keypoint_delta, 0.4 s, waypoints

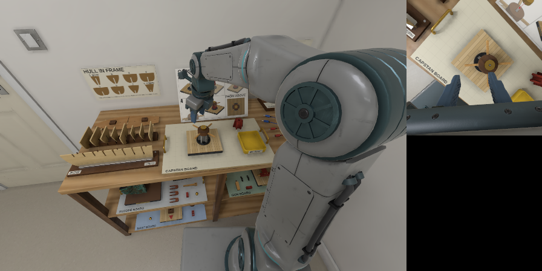R -22 387 500, -12 97 22, 57 -11 81, 46. Camera 614, 0 71 71, 100 0 0

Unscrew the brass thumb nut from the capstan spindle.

R504558576527501448531516445
